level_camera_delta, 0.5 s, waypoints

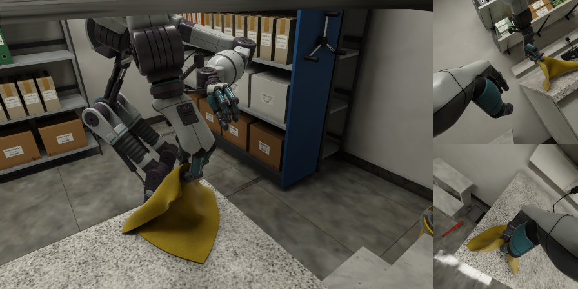R -72 340 511, -20 95 24, 58 31 -75, 3, tips 21 40 154, 31 63 155, 6 65 155. L 22 366 815, 26 68 -68, -26 73 63, 38, tips 21 -29 153, 30 -87 155, 6 -87 154. Camera 1339, -2 48 87, 100 3 0

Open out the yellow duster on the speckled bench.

R499503503498500498497t504535486i497480491m500488494 L447537421479523492502t500501500i500499500m500499500
